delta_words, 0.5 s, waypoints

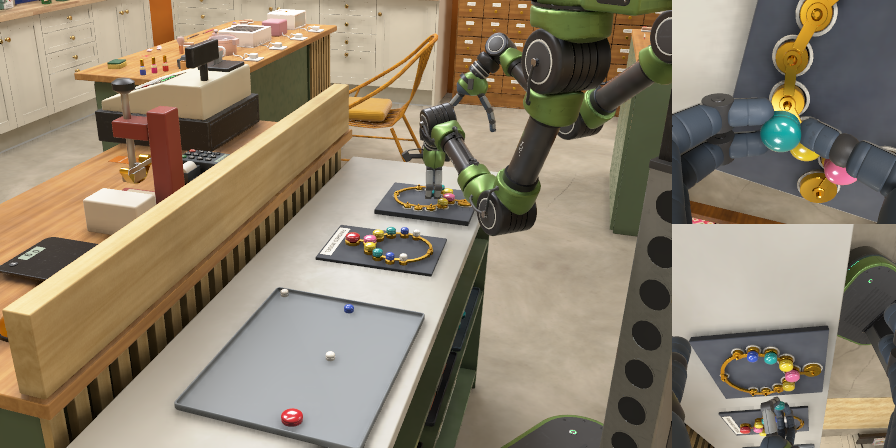R 392 616 2106, -8 97 -25, 95 0 -32, 126, tips 0 -75 146, 12 74 147, -12 74 147. L 256 735 1823, -1 100 -9, 6 9 99, 15, tips 0 17 129, 12 -15 130, -12 -15 130. Base. Camera 1608, 0 41 91, 100 0 0

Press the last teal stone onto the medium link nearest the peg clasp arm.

R right 0 L away 2 tipaway 0 close 14t500498499i500503499m500502499 B500500500
